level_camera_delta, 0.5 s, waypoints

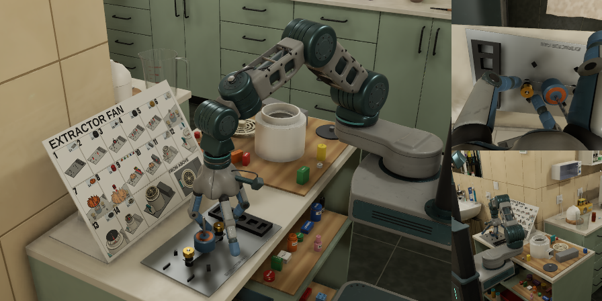R -26 748 1036, 0 100 0, -96 0 -29, 33, tips 0 -26 157, 124 0 138, 0 26 158, -124 0 138. Base. Camera 797, -1 47 88, 100 1 0

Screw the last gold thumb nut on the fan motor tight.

R500500500500501500474t500506501i500500500m500484497r496500496 B500500500
